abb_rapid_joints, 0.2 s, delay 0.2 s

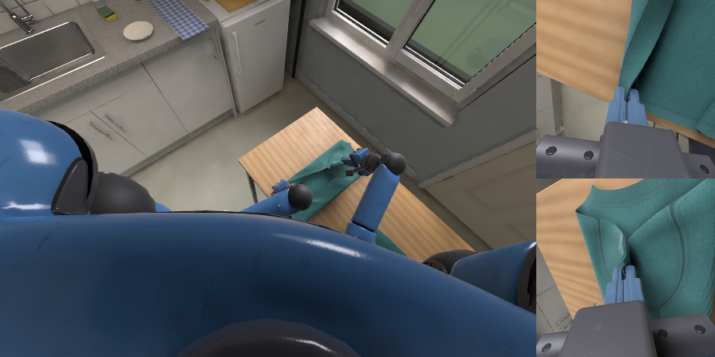R joints 15 0 107 26 -87 30, 513 -234 890, 42 34 -84, -55 -65 -53, 3. L joints -56 -6 114 -25 -111 7, 318 19 877, 29 29 -91, -59 -70 -41, 5. Torso joints 720. Base. Camera 85 12 1620, 36 8 -93, 21 -98 0
T_ROB_R: MoveAbsJ [15.5,0.0,106.8,26.0,-86.8,29.5], vmax, fine, tool0;
T_ROB_R: g_MoveTo 3.3;
T_ROB_L: MoveAbsJ [-56.3,-5.9,113.7,-25.3,-110.9,7.5], vmax, fine, tool0;
T_ROB_L: g_MoveTo 4.9;
Set_torso [720.0];
Set_base [0.0,0.0,0.0];

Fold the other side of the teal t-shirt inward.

T_ROB_R: MoveAbsJ [18.0,-1.7,104.9,29.2,-83.2,25.9], vmax, fine, tool0;
T_ROB_R: g_MoveTo 1.1;
T_ROB_L: MoveAbsJ [-57.8,-5.6,111.6,-27.2,-110.3,8.9], vmax, fine, tool0;
T_ROB_L: g_MoveTo 6.8;
Set_base [0.1,0.1,0.0];
